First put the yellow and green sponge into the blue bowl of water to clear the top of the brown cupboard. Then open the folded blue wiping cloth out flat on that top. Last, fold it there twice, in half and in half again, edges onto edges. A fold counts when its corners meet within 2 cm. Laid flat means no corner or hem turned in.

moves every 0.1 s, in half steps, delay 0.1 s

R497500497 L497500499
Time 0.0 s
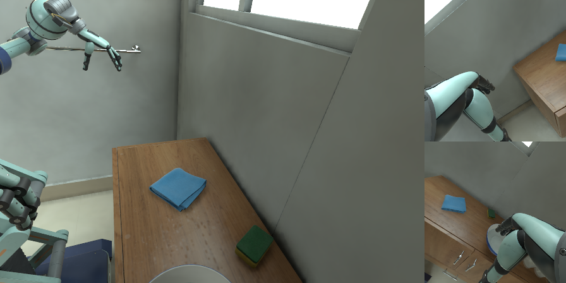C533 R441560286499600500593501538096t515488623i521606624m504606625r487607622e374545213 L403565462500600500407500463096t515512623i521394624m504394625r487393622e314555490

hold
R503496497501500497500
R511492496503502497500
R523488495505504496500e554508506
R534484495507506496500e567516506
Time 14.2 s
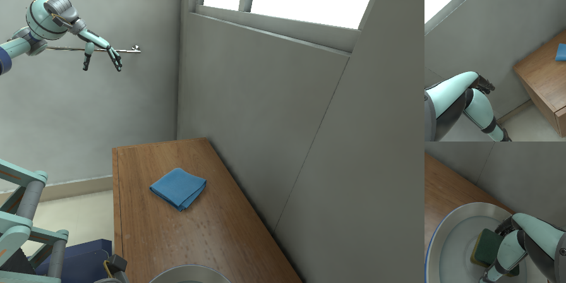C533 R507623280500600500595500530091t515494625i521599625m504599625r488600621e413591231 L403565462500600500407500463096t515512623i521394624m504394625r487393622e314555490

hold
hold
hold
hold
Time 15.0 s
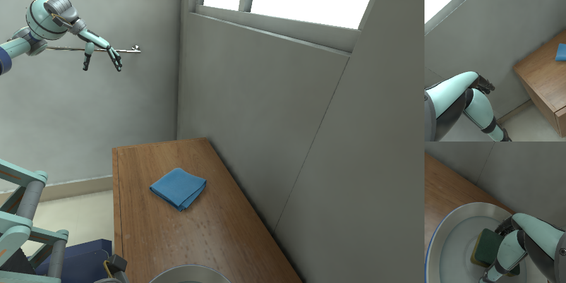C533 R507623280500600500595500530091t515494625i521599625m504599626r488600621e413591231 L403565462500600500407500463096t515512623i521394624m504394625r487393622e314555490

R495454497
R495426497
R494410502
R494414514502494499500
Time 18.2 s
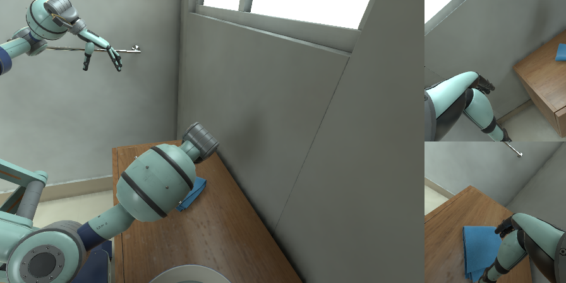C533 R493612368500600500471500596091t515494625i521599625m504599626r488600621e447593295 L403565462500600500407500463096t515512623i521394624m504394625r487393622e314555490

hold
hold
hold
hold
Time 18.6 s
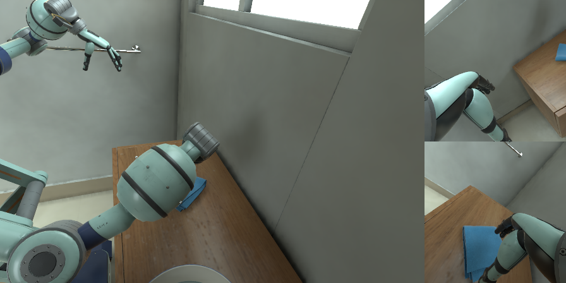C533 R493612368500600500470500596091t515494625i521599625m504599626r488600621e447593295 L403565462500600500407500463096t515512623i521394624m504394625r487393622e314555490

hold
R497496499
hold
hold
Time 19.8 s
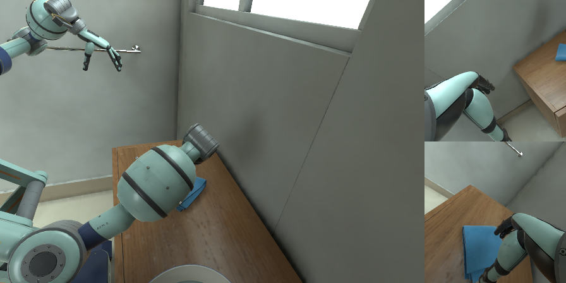C533 R493614369500600500470500596082t515498625i521594626m504595626r488594621e447593295 L403565462500600500407500463096t515512623i521394624m504394625r487393622e314555490

R496520508t500509500i500491500m500489500r500489500
R495524510500498500500t500509500i500491500m500489500r500489500
R496526508t500509500i500490500m500489500r500495500
R496526508t500509500i500496500m500495500r500495500
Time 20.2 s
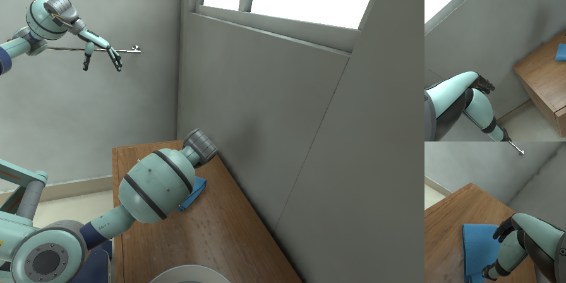C533 R493619371500600500470500595057t515509625i521581626m504582626r488580621e446595296 L403565462500600500407500463096t515512623i521394624m504394625r487393622e314555490

R495524504t500508500i500495500m500495500r500496500
R495522504t500502499i500496499m500497499
R496520501t501514497i500488498m500492498
R496520499t500501500i500499500m500499500
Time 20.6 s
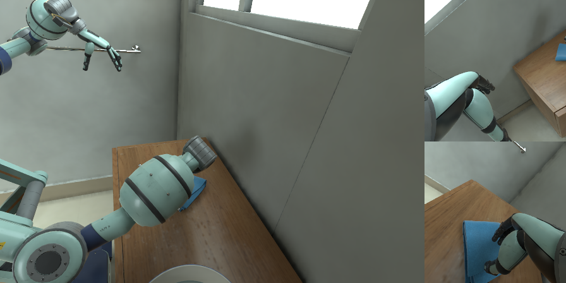C533 R493624372500600500470500595043t515517624i521574625m504575625r488575621e445597297 L403565462500600500407500463096t515512623i521394624m504394625r487393622e314555490

R497518499t500504500i500499500m500499500
R497514499t499496501i500505501m500502501
R497510499m500501500
R496508499
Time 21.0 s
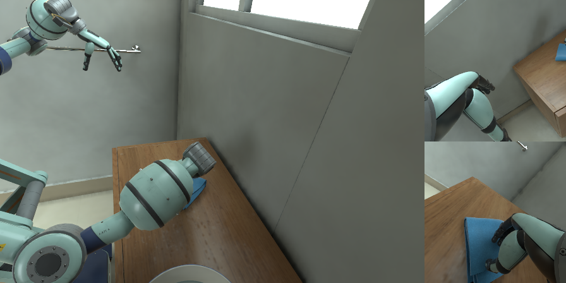C533 R493628372500600500469500595037t515521624i521573625m504573625r488575621e445599297 L403565462500600500407500463096t515512623i521394624m504394625r487393622e314555490

R496506499
R496506499
R497506499
R497506499
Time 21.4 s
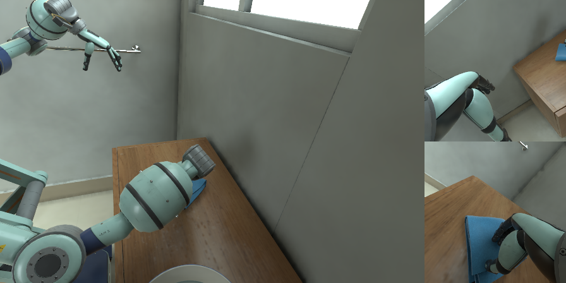C533 R493630372500600500470500595040t515520624i521574626m504574625r488575621e444599297 L403565462500600500407500463096t515512623i521394624m504394625r487393622e314555490

R495506497
R495506497
hold
R497500499
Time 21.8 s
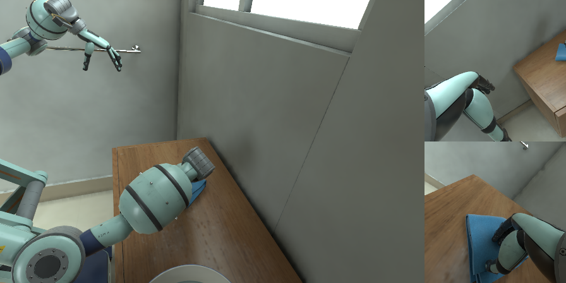C533 R493631372500600500470500595040t515520624i521574626m504574625r488575621e444600297 L403565462500600500407500463096t515512623i521394624m504394625r487393622e314555490

hold
Rt501499500
hold
hold
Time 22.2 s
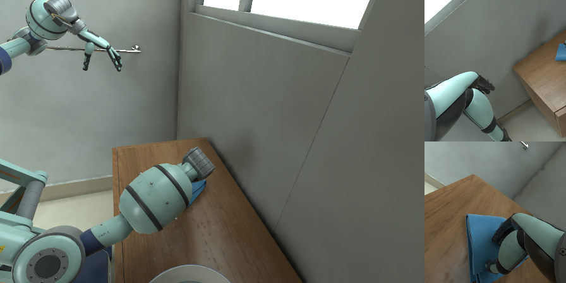C533 R493631372500600500470500595040t515520624i521574626m504574625r488575621e444600297 L402565462500600500407500463096t515512623i521394624m504394625r487393622e314555490

Rm500501501
hold
Ri500500499
Rt500499500
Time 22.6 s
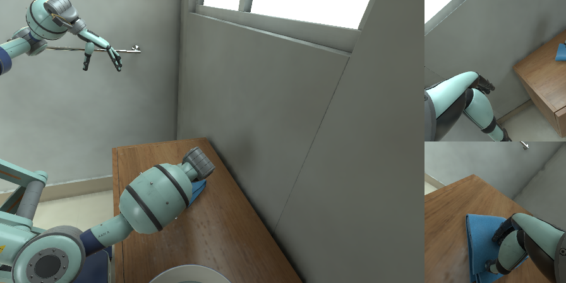C533 R493631372500600500469500595040t515520624i521574626m504574626r488575621e444600297 L402565462500600500407500463096t515512623i521394624m504394625r487393622e314555490

hold
Rt500502500i500498500m500497500r500498500
R497502499t500504500i500497501m500494500r500496500
Rt500504500r500496500
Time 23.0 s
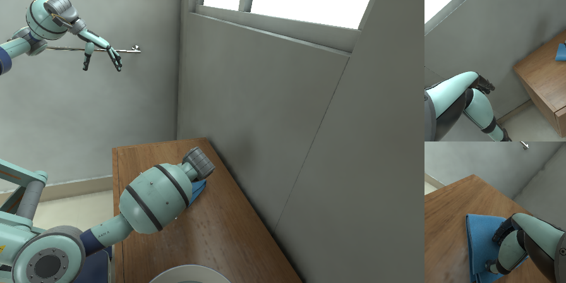C533 R493631372500600500470500595038t515520624i521574625m504573626r488574621e444600297 L402565462500600500407500463096t515512623i521394624m504394625r487393622e314555490

R496502499t500504500i500496500m500494499r500496500
Rt500504500i500494500m500494499r500496500
Rt500504500m500494500r500496500
Rt500505500i500495500m500495500r500496500
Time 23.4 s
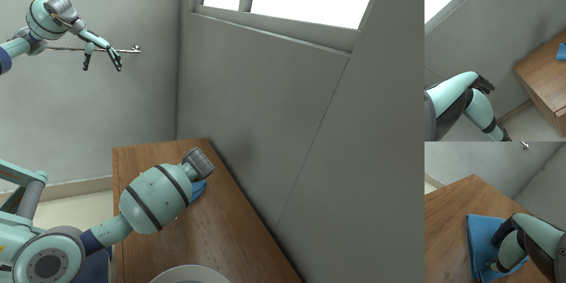C533 R493632372500600500469500595030t515523624i521568625m504567625r488569621e444600297 L402565462500600500407500463096t515512623i521394624m504394625r487393622e314555490

Rt500505500i500494500m500495500r500496500
Rt500505500i500494500m500494500r500496500
Rt500506500i500494500m500494500r500496500
Rt500506500i500493500m500494500r500496500
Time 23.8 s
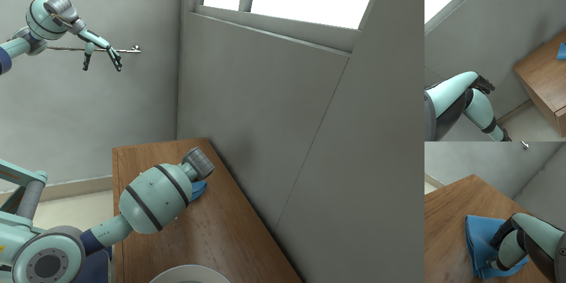C533 R493632372500600500469500595020t515527625i521563626m504561626r488564621e444600297 L402565462500600500407500463096t515512623i521394624m504394625r487393622e314555490

Rt500507499i500493499m500493499r500496500
Rt500507499i500493499m500493499r500496500
Rt500507499i500493499m500493499r500496500
Rm500494500r500496500
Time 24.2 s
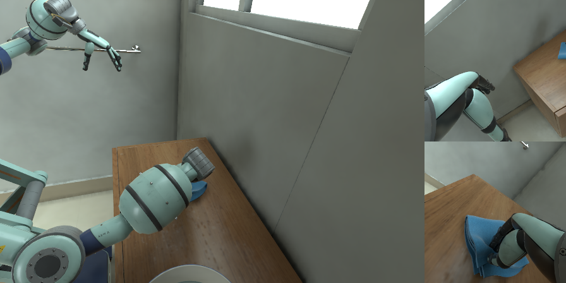C533 R493632372500600500469500595008t515532625i521556626m504555626r488559621e444600297 L402565462500600500407500463096t515512623i521394624m504394625r487393622e314555490

Rt500506500i500494500m500494500r500496500
R497492499t500506500i500494499m500494499r500496500
R496472501t500507500i500494499r500496500
R497450503t501515495i499491497m501493497r500494500
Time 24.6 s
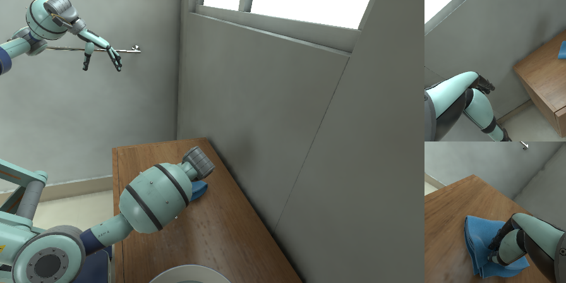C533 R493630372500600499470500595002t515534626i522552626m503551627r488554621e444600297 L402565462500600500407500463096t515512623i521394624m504394625r487393622e314555490

R496434506t503531487i497482492m502489494r500494500
R496432508t505543477i496475487m502485491
R496440506t505543477m502484491
R495456504
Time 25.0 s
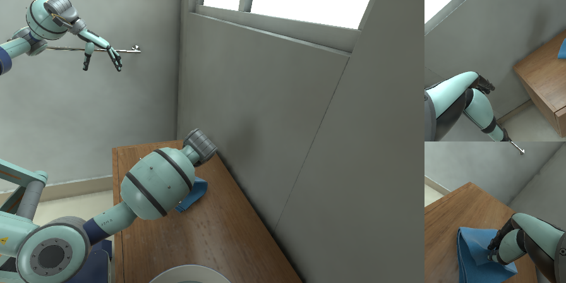C533 R493618374500600500470500595000t516536625i522550626m505550627r488547621e446595299 L402565462500600500407500463096t515512623i521394624m504394625r487393622e314555490

R496476501
hold
hold
hold
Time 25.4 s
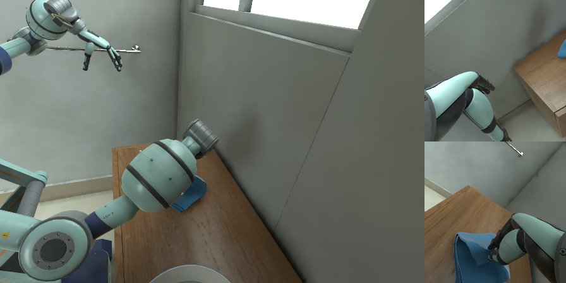C533 R493614374500600500470500595000t515536625i522550626m503550627r488547621e447592300 L403565462500600500407500463096t515512623i521394624m504394625r487393622e314555490

hold
hold
hold
hold
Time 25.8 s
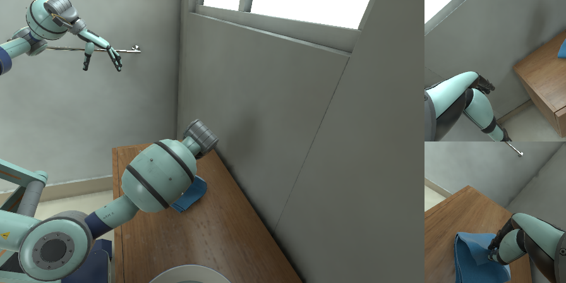C533 R493614374500600500470500595000t515536625i522550626m503550627r488547621e447593300 L403565462500600500407500463096t515512623i521394624m504394625r487393622e314555490

hold
hold
hold
hold
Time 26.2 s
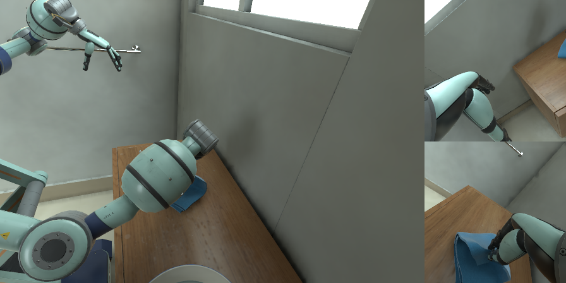C533 R493614374500600500470500595000t515536625i522550626m503550627r488547621e447593300 L403565462500600500407500463096t515512623i521394624m504394625r487393622e314555490

R496490501500508500500
R495480504500518500500
R494468508502528499500
R495462510502534499500
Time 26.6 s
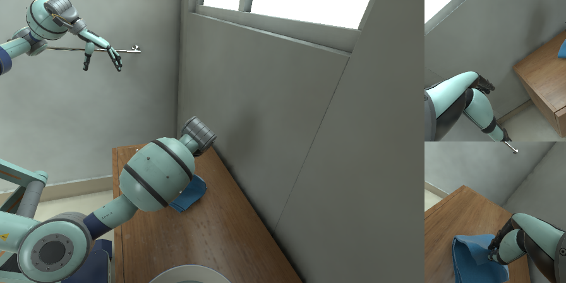C533 R493611375500600500478500598000t515536625i522550626m503550627r488547621e447593299 L403565462500600500407500463096t515512623i521394624m504394625r487393622e314555490

R495460512500536500500
R497460511500538500500
R495458512500538500500
R495458512500538500500e507480508
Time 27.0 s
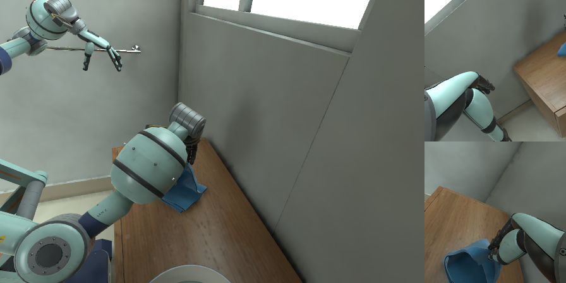C533 R492603378500600500505500600000t515536625i522550626m503550627r488547621e447592298 L403565462500600500407500463096t515512623i521394624m504394625r487393622e314555490

R495458512500538500500e508478512
R497458509500538500500
R495458510500538500500
R495458512500538500500
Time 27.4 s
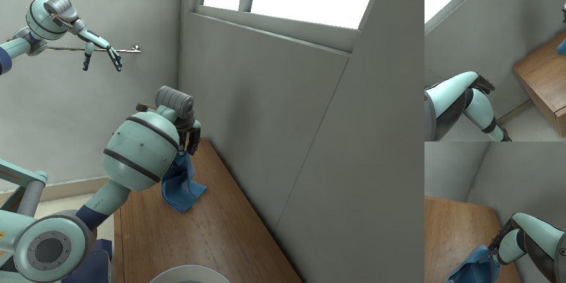C533 R492595380500600500532500595000t515537625i522550626m503550627r488547621e449589298 L403565462500600500407500463096t515512623i521394624m504394625r487393622e314555490

R495458512500538500500
R494458513500540500500
R494458513499538498500
R495460512499538498500
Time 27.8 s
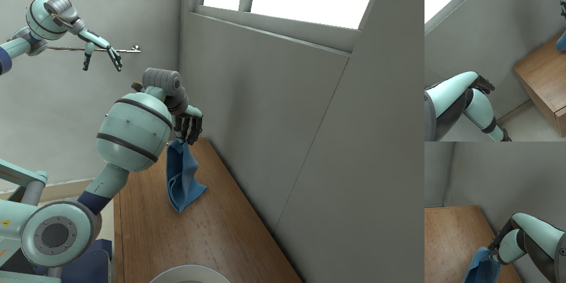C533 R492587383500600500558500582000t514537625i522550626m503550627r488547621e450585301 L403565462500600500407500463096t515512623i521394624m504394625r487393622e314555490

R495458512500538500500
R494458513500538500500m503485491
R495458512500538500500
R495458512500538500500
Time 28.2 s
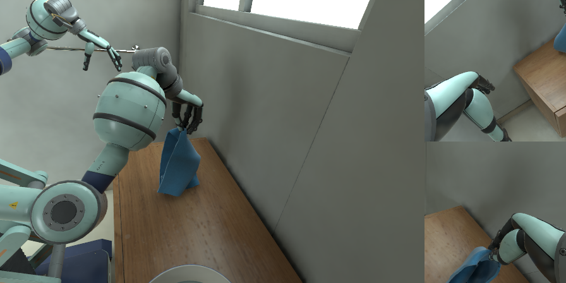C533 R491578386500600500578500563000t514537625i522550626m502550627r488547621e451579307 L403565462500600500407500463096t515512623i521394624m504394625r487393622e314555490

R495458512500538500500
R494460513499538498500
R493460511499536498500e498456539
R494464508500534500500e499448530
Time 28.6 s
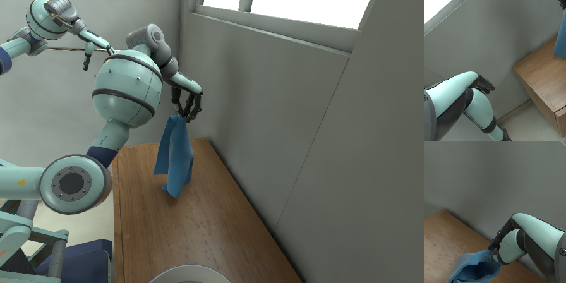C533 R491570389500600500592500538000t513537625i522550626m502550627r488547621e451572315 L403565462500600500407500463096t515512623i521394624m504394625r487393622e314555490

R496470506500526500500e499454521
R496478506500520500500e497464518
R497486503
hold
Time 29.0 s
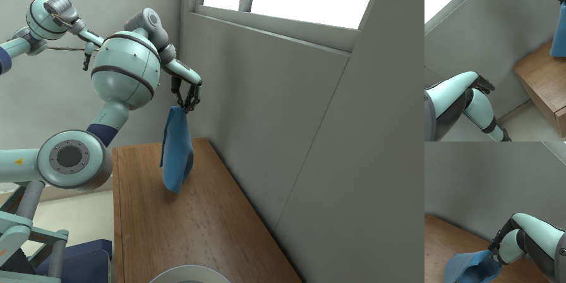C533 R491565390500600500598500521000t513537625i522550626m502550627r488547621e451563318 L403565462500600500407500463096t515512623i521394624m504394625r487393622e314555490

R497498499500500500500
hold
hold
hold
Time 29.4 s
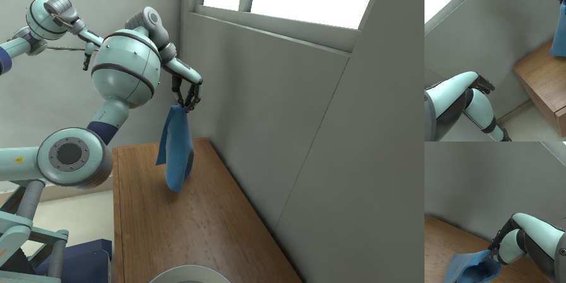C533 R491564390500600500598500521000t513537625i522550626m502550627r488547621e451562318 L403565462500600500407500463096t515512623i521394624m504394625r487393622e314555490

hold
hold
hold
hold
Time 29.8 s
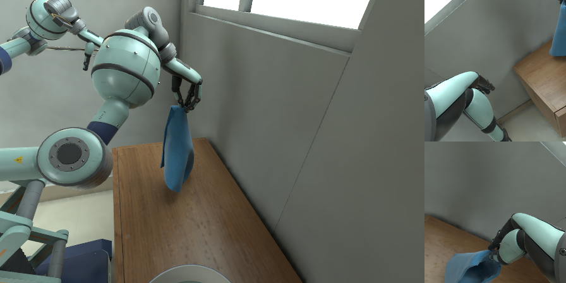C533 R491564390500600500598500521000t513537625i522550626m502550627r488547621e451562318 L403565462500600500407500463096t515512623i521394624m504394625r487393622e314555490

hold
hold
hold
hold
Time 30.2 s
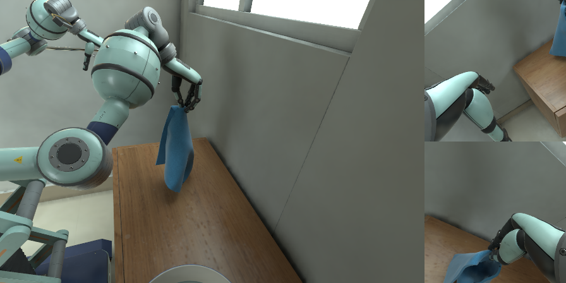C533 R491564390500600500598500521000t513537625i522550626m502550627r488547621e451562318 L403565462500600500407500463096t515512623i521394624m504394625r487393622e314555490

hold
hold
hold
hold
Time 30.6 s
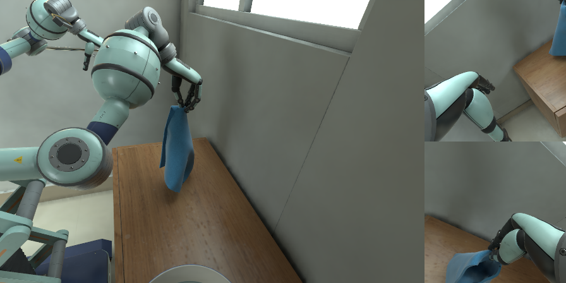C533 R491565390500600500598500521000t513537625i522550626m502550627r488547621e451562318 L403565462500600500407500463096t515512623i521394624m504394625r487393622e314555490

hold
hold
hold
hold
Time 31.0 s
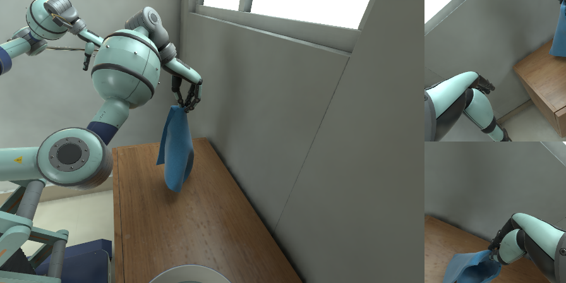C533 R491564390500600500598500521000t513537625i522550626m502550627r488547621e451562318 L403565462500600500407500463096t515512623i521394624m504394625r487393622e314555490

hold
hold
hold
hold
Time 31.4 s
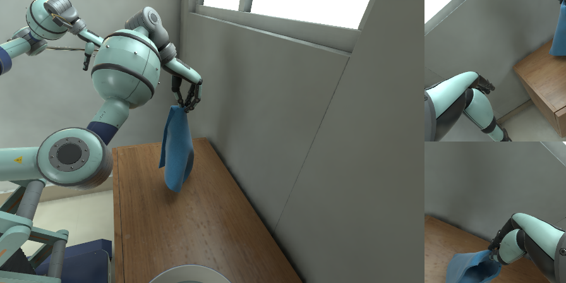C533 R491564390500600500598500521000t513537625i522550626m502550627r488547621e451562318 L403565462500600500407500463096t515512623i521394624m504394625r487393622e314555490

hold
hold
hold
hold
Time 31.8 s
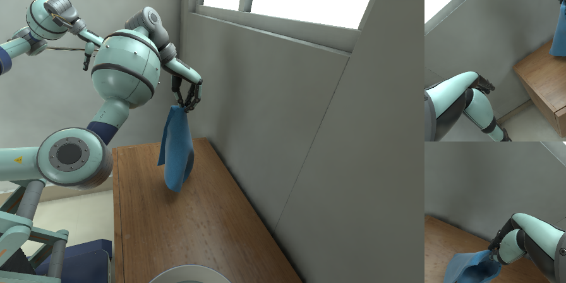C533 R491564390500600500598500521000t513537625i522550626m502550627r488547621e451562318 L403565462500600500407500463096t515512623i521394624m504394625r487393622e314555490

hold
hold
hold
hold
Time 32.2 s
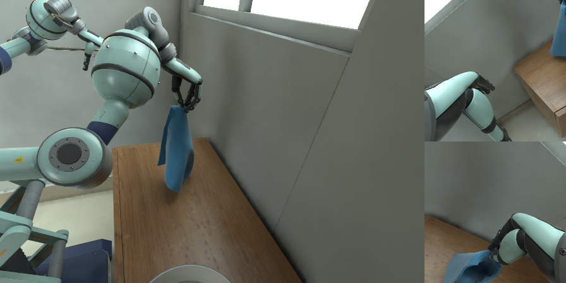C533 R491564390500600500598500521000t513537625i522550626m502550627r488547621e451562318 L403565462500600500407500463096t515512623i521394624m504394625r487393622e314555490

hold
hold
hold
hold
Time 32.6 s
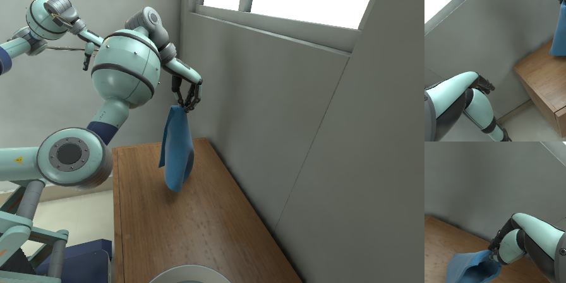C533 R491564390500600500598500521000t513537625i522550626m502550627r488547621e451562318 L403565462500600500407500463096t515512623i521394624m504394625r487393622e314555490

hold
hold
hold
hold
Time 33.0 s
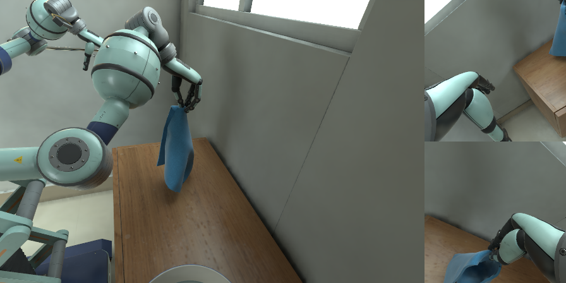C533 R491564390500600500598500521000t513537625i522550626m502550627r488547621e451562318 L403565462500600500407500463096t515512623i521394624m504394625r487393622e314555490

hold
hold
hold
L498500494497502499500
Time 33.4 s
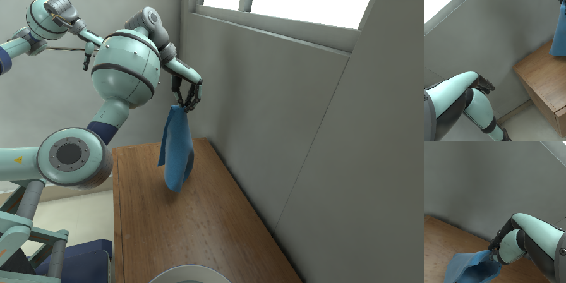C533 R491564390500600500598500521000t513537625i522550626m502550627r488547621e451562318 L403565462500600500407500463096t515512623i521394624m504394625r487393622e314555490

L503502489495504497500
L505504482493504498500
L507506475489506497500
L508508466486508496500
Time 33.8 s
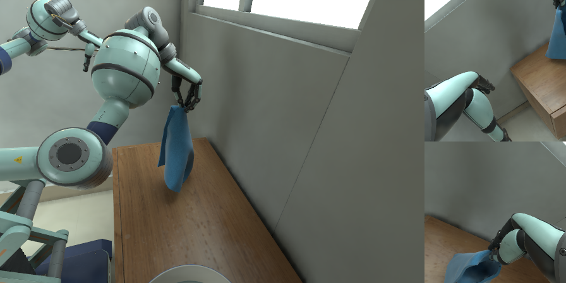C533 R491564390500600500598500521000t513537625i522550626m502550627r488547621e451562318 L404565459501600496406499465096t515512623i521394624m504394625r487393622e314555490

L511510461482510495500
L512510452479512494500
L514508447475512495500e520506504
L512508439471514495500e521504501
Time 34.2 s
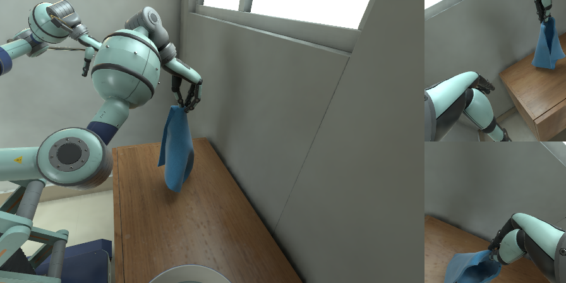C533 R491564390500600500598500521000t513537625i522550626m502550627r488547621e451562318 L407568450503598482404498472096t515512623i521394624m504394625r487393622e315556490

L513506435467514494500e518508503
R495500497 L509504430462512493500e521512501
L508496426458512495500e523508501
L507492424455510496500e521506501
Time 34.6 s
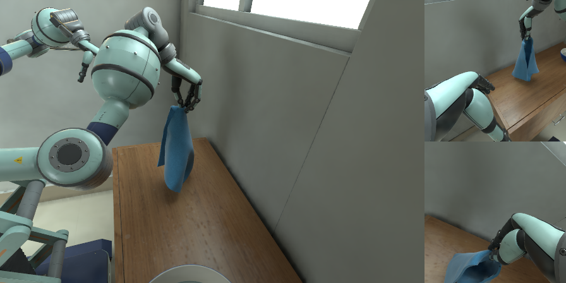C533 R491565390500600500598500521000t513537625i522550626m502550627r488547621e451562318 L410569435504591458402496483096t515512623i521394624m504394625r487393622e315557490

L507488424450508495500
L505482425446506496500
L505472429444504497500
L504464436441502498500e521512501
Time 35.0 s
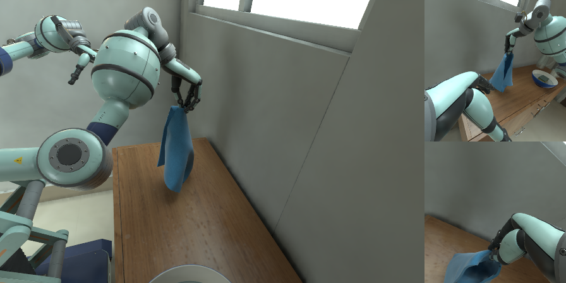C533 R491565390500600500598500521000t513537625i522550626m502550627r488547621e451562318 L412565418503569428401494490096t515512623i521394624m504394625r487393622e316559490

L507460443437498501500e520510502
L511456455434494504500e521514501
Re501502508 L514454466432492505500e521518501
L519450479430488506500e521518501
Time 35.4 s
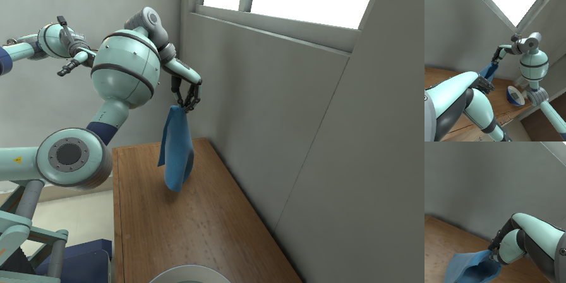C533 R491565390500600500598500521000t513537625i522550626m502550627r488547621e451562318 L414555406503530405401488493096t515512623i521394624m504394625r487393622e317560490

L523450495430482510500e520514502
L530454507429480514500e525518500
L535460522428476517500e527522500
L539468536425474522500
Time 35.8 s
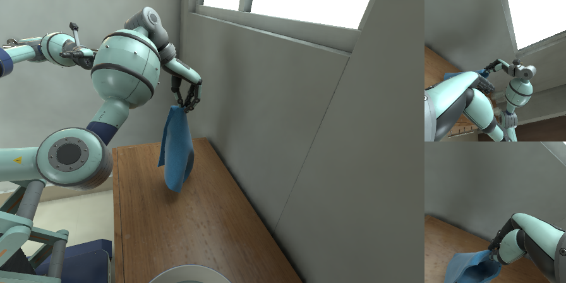C533 R491564390500600500598500521000t513537625i522550626m502550627r488547621e451562318 L421543406516480403404475490096t515512623i521394624m504394625r487393622e317563490

L541478548424472525500
L546486557419470530500e530520503
L546496565413472536500e536522501
L547512569406474541500e544526499
